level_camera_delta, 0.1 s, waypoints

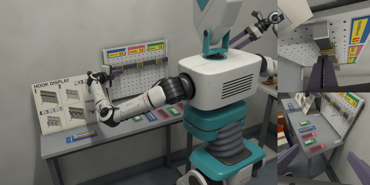R 501 408 1330, -76 63 19, 22 -3 97, 128. L -151 550 1406, 49 16 86, 10 -99 13, 4. Base. Camera 804, -3 45 89, 100 6 0

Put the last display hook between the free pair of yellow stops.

R500500500 L500504500500500500496 B500500500
